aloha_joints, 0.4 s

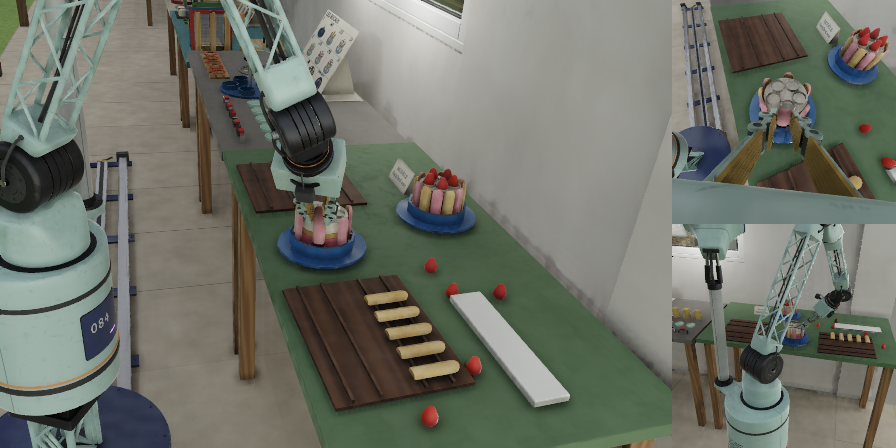R joints 5 22 130 54 49 -142, 565 162 127, -4 62 -79, 100 6 -1, 25. Torso joints 15. Base. Camera 837 -995 743, -17 86 -47, 97 23 7
[0.084, 0.391, 2.261, 0.934, 0.860, -2.472, 0.14, 0.015, 0.000, 0.000, 0.000]

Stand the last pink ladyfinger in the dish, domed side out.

[0.085, 0.403, 2.266, 0.947, 0.851, -2.491, 0.12, 0.015, 0.000, 0.000, 0.000]
